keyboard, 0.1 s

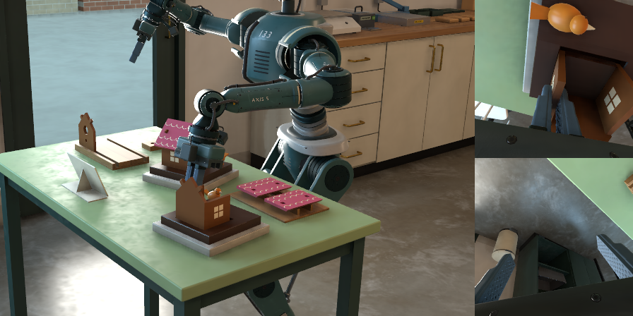R -326 437 2381, -42 91 -1, 2 0 -100, 110. L -88 592 1526, -18 97 -18, 72 0 -69, 7. Base. Camera 678, 1 31 95, 100 -3 0

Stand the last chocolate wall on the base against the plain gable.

L> z11
